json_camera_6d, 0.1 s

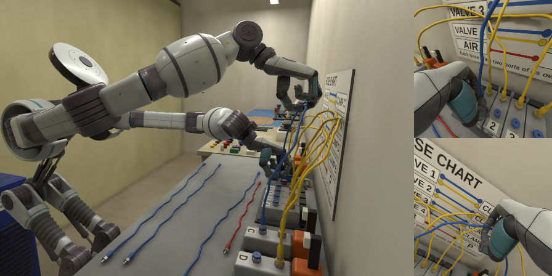R 268 -73 711, 22 96 14, 92 -16 -35, 0, tips 23 50 134, 28 64 136, 9 56 78. L 264 144 925, 21 95 -23, -90 9 -43, 0, tips 25 -42 133, 27 -70 135, 9 -56 79. Base. Camera 433, 1 -97 -22
{"right": {"position": [0.268, -0.073, 0.711], "rotation": [0.319, -0.209, 0.925, 0.921, -0.163, -0.354], "gripper": 0.000, "thumb": [0.023, 0.050, 0.134], "index": [0.028, 0.064, 0.136], "middle": [0.009, 0.056, 0.078]}, "left": {"position": [0.264, 0.144, 0.925], "rotation": [0.387, -0.292, -0.875, -0.899, 0.093, -0.429], "gripper": 0.000, "thumb": [0.025, -0.042, 0.133], "index": [0.027, -0.070, 0.135], "middle": [0.009, -0.056, 0.079]}, "base": [0.000, 0.000, 0.000]}

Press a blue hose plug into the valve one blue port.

{"right": {"position": [0.271, -0.072, 0.711], "rotation": [0.319, -0.208, 0.925, 0.920, -0.167, -0.355], "gripper": 0.000, "thumb": [0.025, 0.057, 0.131], "index": [0.029, 0.058, 0.132], "middle": [0.009, 0.055, 0.079]}, "left": {"position": [0.264, 0.150, 0.927], "rotation": [0.387, -0.295, -0.874, -0.898, 0.096, -0.430], "gripper": 0.000, "thumb": [0.027, -0.052, 0.129], "index": [0.029, -0.059, 0.129], "middle": [0.009, -0.056, 0.078]}, "base": [0.000, 0.000, 0.000]}
